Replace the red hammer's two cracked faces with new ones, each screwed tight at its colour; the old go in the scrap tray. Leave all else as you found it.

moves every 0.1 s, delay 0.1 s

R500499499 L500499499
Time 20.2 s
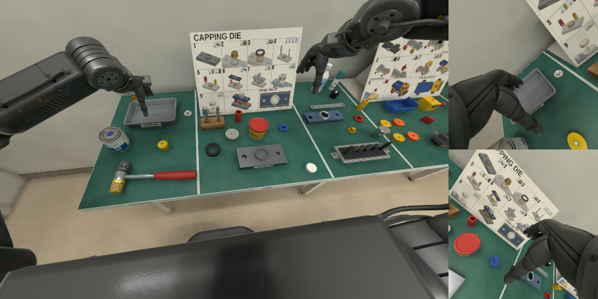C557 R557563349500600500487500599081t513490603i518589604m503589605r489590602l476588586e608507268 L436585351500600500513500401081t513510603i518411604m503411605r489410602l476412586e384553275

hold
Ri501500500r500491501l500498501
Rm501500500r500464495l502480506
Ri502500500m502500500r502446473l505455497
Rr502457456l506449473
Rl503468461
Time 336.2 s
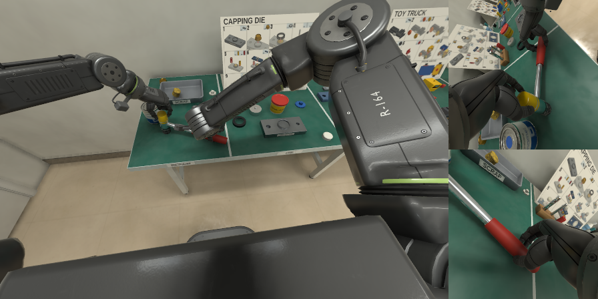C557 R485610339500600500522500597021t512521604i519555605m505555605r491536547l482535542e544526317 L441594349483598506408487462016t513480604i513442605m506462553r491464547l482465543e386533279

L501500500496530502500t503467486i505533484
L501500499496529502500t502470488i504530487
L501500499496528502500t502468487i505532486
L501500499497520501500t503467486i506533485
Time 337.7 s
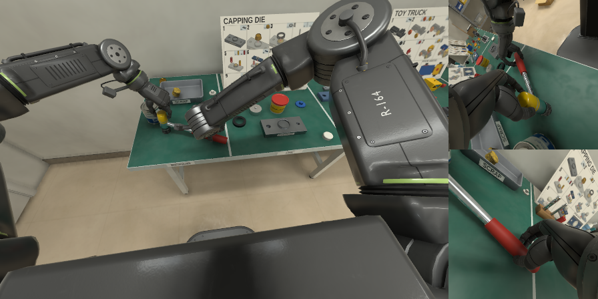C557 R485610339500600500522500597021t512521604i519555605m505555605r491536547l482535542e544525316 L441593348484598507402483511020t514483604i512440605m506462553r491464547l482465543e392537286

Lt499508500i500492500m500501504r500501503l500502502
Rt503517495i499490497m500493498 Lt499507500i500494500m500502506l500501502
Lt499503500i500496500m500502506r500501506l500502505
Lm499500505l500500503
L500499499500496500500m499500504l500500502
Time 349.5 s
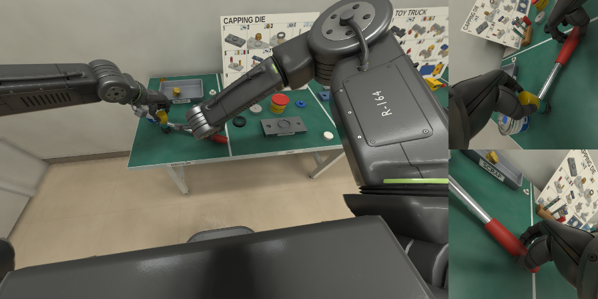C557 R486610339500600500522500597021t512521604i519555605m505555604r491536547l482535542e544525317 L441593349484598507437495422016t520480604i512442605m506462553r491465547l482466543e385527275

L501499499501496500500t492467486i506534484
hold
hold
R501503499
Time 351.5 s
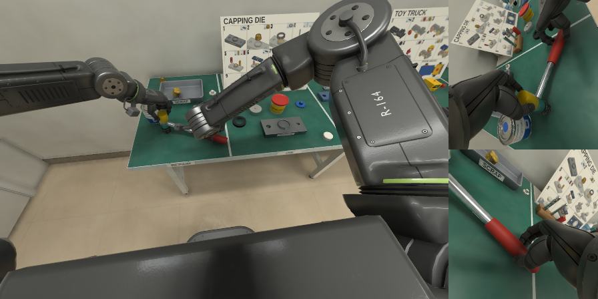C557 R486610339500600500522500597021t512521604i519555605m505555604r491536547l482535542e544526316 L441594349484598507426493433014t517477604i512439605m506462553r492464547l482465543e385528275

L502499499500504500500
L502499499500504500500
hold
L501499499500500500500i508547471
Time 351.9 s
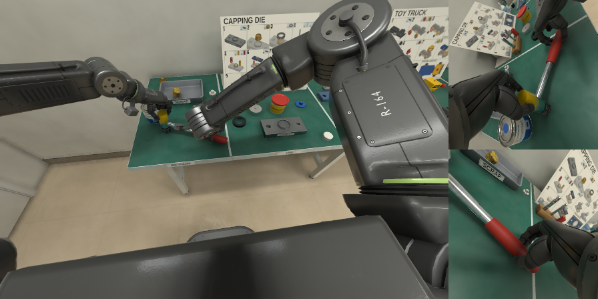C557 R486610339500600500522500597021t512521604i519555605m505555604r491536547l482535542e544526316 L441594349484598507424492435014t516477603i512439605m506462553r492464547l482465543e385529275

Rt501518495i500492498m499494498
hold
L501499499
Lt494464481
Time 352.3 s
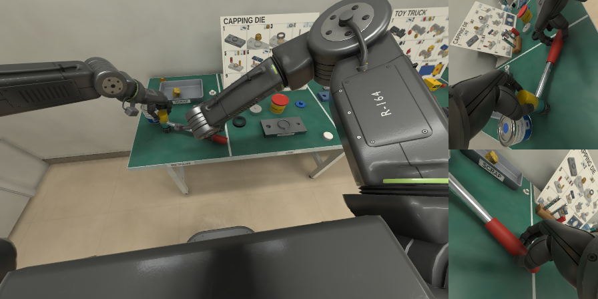C557 R486610339500600500523500597021t512521604i520556605m505555605r491536547l482535542e544526316 L441594349484599507425493434014t515477603i512438605m506462553r492464547l482465543e385529275

Lt496470486i507541480
Lt496488496i503518496
Lt500501500i500499500
Li500498500
Lt498501500i500498500
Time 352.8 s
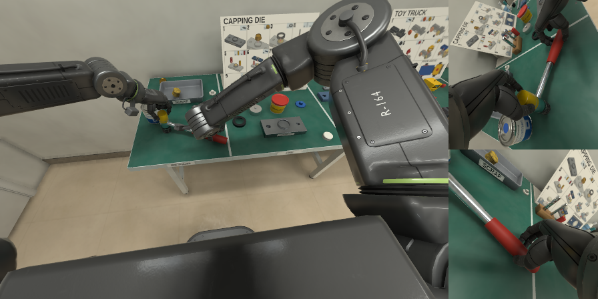C557 R486610339500600500523500597021t512521604i520556605m504555605r491536547l482535542e544526316 L441594349484598507425493434016t516478604i512438605m506462553r492464547l482465543e385529275

Lt499501500i500498500
Lt499505500i500495500m500500501r500500501l500500501
Lt498510500i501494500m500501504r500502503l500501503
Lt498508500i501497500m500502506r500503504
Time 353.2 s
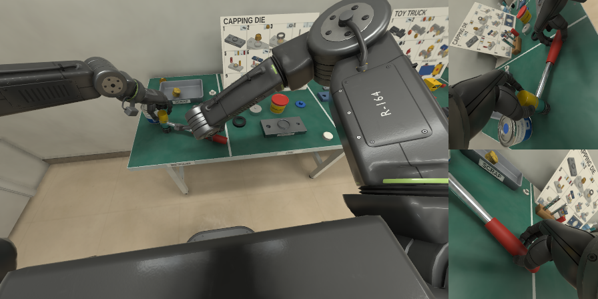C557 R485610339500600500523500597021t512521604i520556605m504555605r491536547l482535542e544526317 L441594349484598507424492435020t515481604i511434605m506462553r492464547l482465543e385529276

Li501501500m500501506r500501504l500501504
Li501503500m500500505r500500503
L503499500499505501500i500503500r500500503l500500503
L505498501498512501500t499500501m500500502
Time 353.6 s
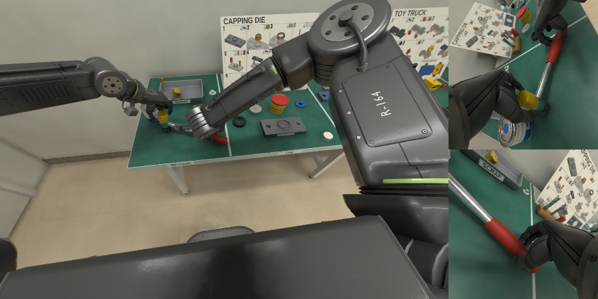C557 R485610339500600500523500597021t512521604i520556605m504555605r491536547l482535542e544526317 L441594349484598507424492435028t513488604i513432605m506463560r492466552l482467547e385529276

L505498501495529502500r500501503l501500502
L504498501493545503500r500500502
L502499500491558504500
L502499499490563503500e528519533
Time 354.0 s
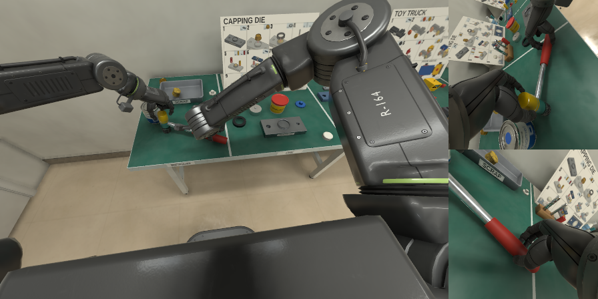C557 R485610339500600501523500597021t512521604i520556605m504555605r491536547l482535542e544526317 L442593349483598506411487456027t513489605i512434605m506463562r492466555l482467549e386532279

L503499499491555502500
L503499499493540501500e526504524
L502498499496523501500
L501499499498511501500
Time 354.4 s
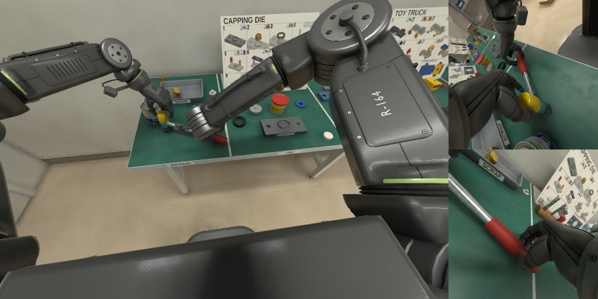C557 R485610339500600500523500597021t512521604i520556605m504555605r491536547l482535542e544525316 L442593349484599507403483515027t513488605i512434605m506463562r492466556l482467550e394537287

hold
Lt500498500i500502501
Lt500495500i500505501
Li500505500
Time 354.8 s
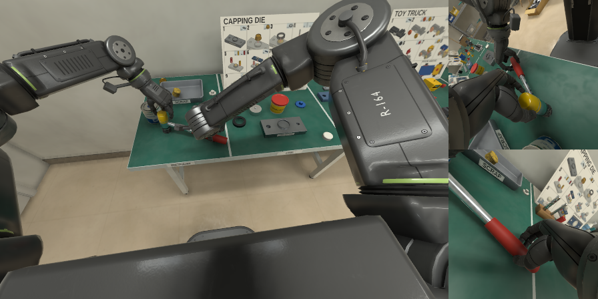C557 R485610339500600501523500597021t512521604i520556605m504555605r491536547l482535542e544526316 L442593349484599506405483524027t513488605i512434605m506463562r492466556l482467550e396537289

Lt500495500i500507500
Lt500500499i500507500
Li500506500
Lt500501500i501507500
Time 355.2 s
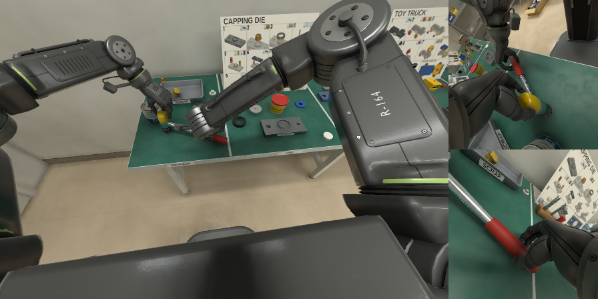C557 R486610339500600500523500597021t512521604i520556605m504555605r491536547l482535542e544526316 L442593349484598506405483524020t513485605i512441606m506463562r492466556l482467550e396537289

Lt500495500i501505499
Lt501488499i502510497m500500499r500500498l500500499
Lt501482496i502516494m500500497l500500498
Lt501482496i502517494r500500497
Lt501482496i503518494m500500497l500500498
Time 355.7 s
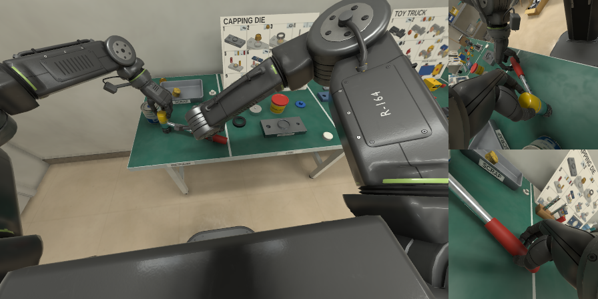C557 R485610339500600500523500597021t512521604i520556605m504555605r491536547l482535542e544526316 L442593349484598506405483524018t513484605i513445605m506463560r492466554l482467548e396537289

Ri498491498m501494499 Li503518494m500500497r500500498l500500498
Lr500500498
Lm500500497r500500498l500500498
hold
Lm500500498r500500498l500499498
R501500499t501515496i500492498m500495498 Lm500500498r500500498
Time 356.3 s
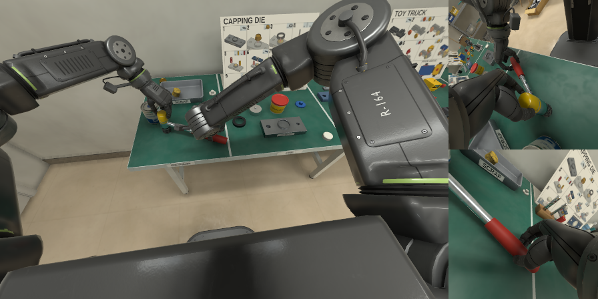C557 R485610339500600501523500597021t512521604i519556605m506555605r491536547l482535542e544526316 L442593349484598506405483524018t513484604i512445605m506463555r492466550l482467545e396537289

Rt500506499i500497499m500498499
R501501499t500499500i500501500m500501500
Rt500499500 Lm500499499r500499499l500499499
Rt500498500i499502500m500502500
Rt500498500i500502500m500503500
Rt500495500i500505500m500507500r500500501l500500501
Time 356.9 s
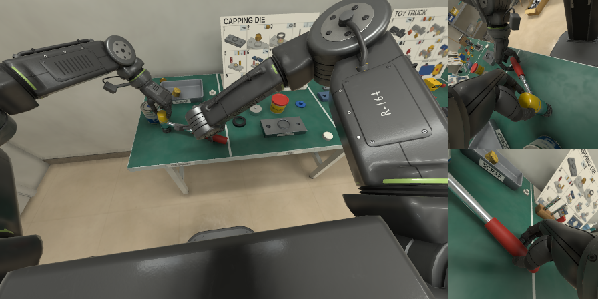C557 R486610339500600500522500597026t513519605i519558605m506557605r491536547l482535542e544526316 L442593349484598506405483524018t513484604i512445605m506462553r492465548l482465543e396537289

Rt500490500i500510500m500511500r500500503l500499503 Li503517494r500499499
Rt500489500i500512500m500512500r500499503l501498503
Rt500493500r500498505l500499503
Rr500499503
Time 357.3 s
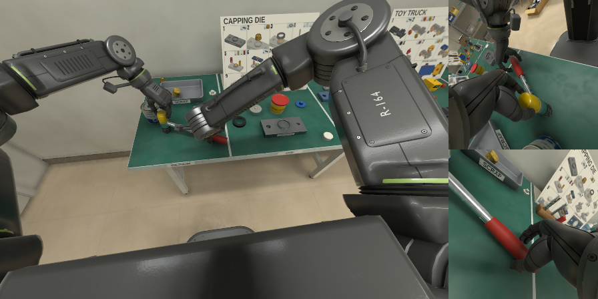C557 R486611339500600500522500597047t512509605i519569605m506569605r491535550l482533545e544526316 L442593349484598506405483524018t513484604i513445605m506462553r492465547l482465543e396537288

Rr500500503l500500501
R501498499r500500502l501500501
R500491499l501500501
R500483499r500500502l500500501
